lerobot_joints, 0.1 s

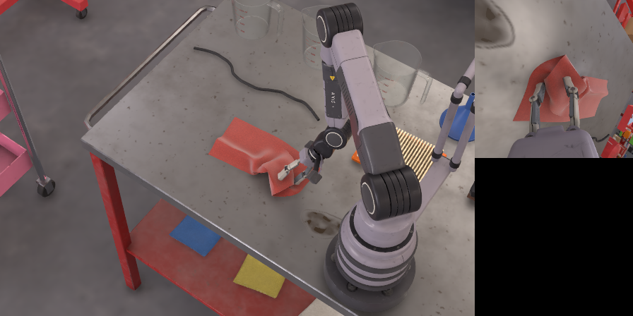R joints 38 63 138 130 40 -123, 280 -96 30, 38 33 -86, 67 54 50, 34. Camera -248 838 1656, 34 -46 -82, -81 -59 -1
{"j1.pos": 38.3, "j2.pos": 63.4, "j3.pos": 138.1, "j4.pos": 129.6, "j5.pos": 39.9, "j6.pos": -122.7, "grip.pos": 37}

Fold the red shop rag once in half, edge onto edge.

{"j1.pos": 41.1, "j2.pos": 64.1, "j3.pos": 138.2, "j4.pos": 124.3, "j5.pos": 43.7, "j6.pos": -121.6, "grip.pos": 34}
